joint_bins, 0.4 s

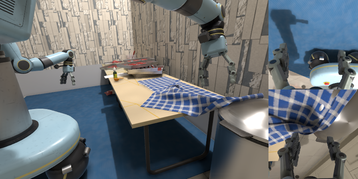R joints 21 68 69 54 -95 -5, 350 -733 438, -34 -18 -92, -20 -94 26, 64. L joints 32 0 92 0 -114 0, 465 241 319, -24 0 -97, 0 -100 0, 104. Torso joints 50. Camera -158 -704 582, 82 47 -32, 48 -88 -7

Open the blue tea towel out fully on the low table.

116 119 183 121 110 121 146 128 128 128 128 128 128 255 128
